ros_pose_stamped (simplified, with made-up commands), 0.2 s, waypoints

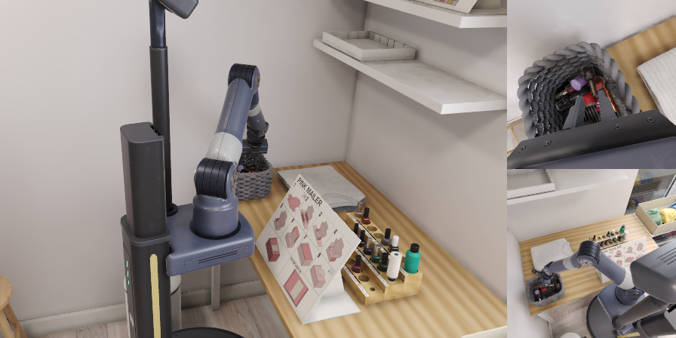R 426 480 118, 13 45 -88, 96 -27 1, 27. Base. Camera -482 -1271 1034, 42 80 -44, 89 -45 4
pose: {position: {x: 0.4262, y: 0.4796, z: 0.1185}, orientation: {x: -0.774, y: -0.585, z: -0.195, w: 0.144}}
gripper: {position: 0.0273}
base: {forward: 0.0000, left: 0.0000, turn_left: 0.000}

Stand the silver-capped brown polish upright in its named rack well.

pose: {position: {x: 0.4274, y: 0.4816, z: 0.1130}, orientation: {x: -0.770, y: -0.591, z: -0.198, w: 0.136}}
base: {forward: 0.0001, left: 0.0000, turn_left: 0.000}
